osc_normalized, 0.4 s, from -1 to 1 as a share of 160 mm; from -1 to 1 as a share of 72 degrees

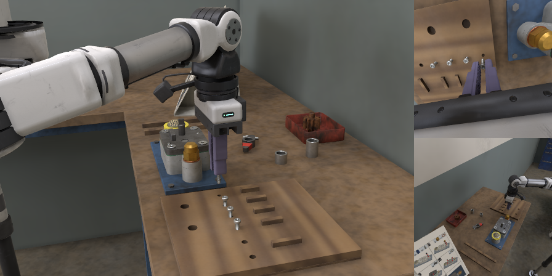R 568 -172 74, 0 0 -100, -5 100 0, 10. Base. Camera 400 -822 383, 21 91 -36, 97 -24 -3

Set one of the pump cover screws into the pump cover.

[-0.035, 0.139, 0.323, 0.001, -0.002, 0.187, 1.00, 0.000, 0.000, 0.000]
